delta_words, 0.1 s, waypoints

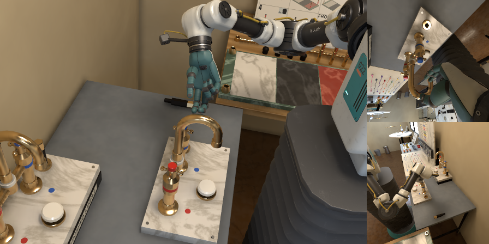R 82 645 762, -16 13 -98, 41 91 5, 40, tips 15 19 124, 24 74 125, 7 74 125, -10 41 66, -21 39 60. Base. Camera 938, 6 69 73, 100 -8 0

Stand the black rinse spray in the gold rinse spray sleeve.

R left 22 down 28 away 51 tipaway 7 cw 3 tipleft 4 open 1t499499500i500500500m500500500r500500499l500500499
